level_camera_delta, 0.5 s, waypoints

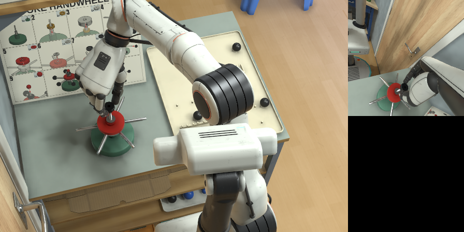R -136 1253 845, 1 100 0, -56 1 -83, 13, tips 22 43 176, 22 90 178, 10 64 90, -14 61 79, -32 59 72. Base. Camera 2333, 3 84 54, 100 -3 0

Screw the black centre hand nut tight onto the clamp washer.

R499513500500501501487t501505499i500495499m500500500r499500500l501500501 B501500500
